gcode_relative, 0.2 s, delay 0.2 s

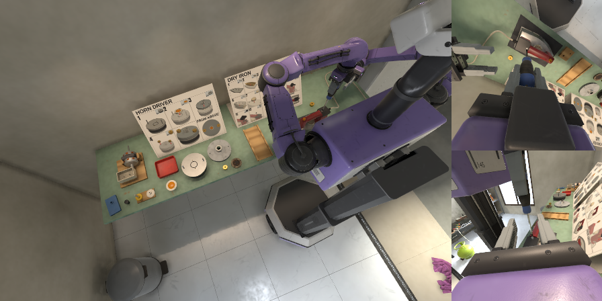R 371 -240 242, -39 92 -6, 92 39 0, 43. L 335 -156 292, 0 0 -100, -28 96 0, 29. Base. Camera -103 511 1108, 42 -11 -90, -42 -90 -9

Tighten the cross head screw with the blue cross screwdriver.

T2 G91 G1 X-0.6 Y0.2 Z-0.6 A-0.1 B0.1 C24.8 S23.5
